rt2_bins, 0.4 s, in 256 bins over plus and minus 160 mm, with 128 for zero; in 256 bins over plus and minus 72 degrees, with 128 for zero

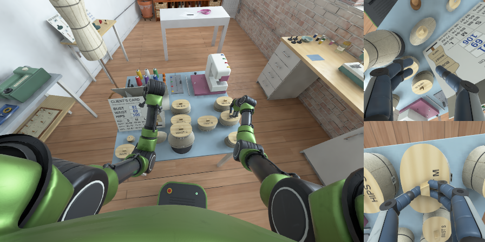R 707 -336 112, 0 1 -100, -98 -19 0, 12, tips 0 -13 144, 12 15 146, -12 15 146. L 568 223 292, 1 0 -100, 57 82 0, 45, tips 0 32 145, 12 -30 147, -12 -30 146. Base. Camera 104 5 926, 52 5 -85, 9 -100 0

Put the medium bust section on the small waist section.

0 128 128 138 128 128 128 255 128 127 129 128 127 128 128 128 128 128 128 128 128 128 128 164 128 128 128 128 128 128 128 128 128 128 128 128
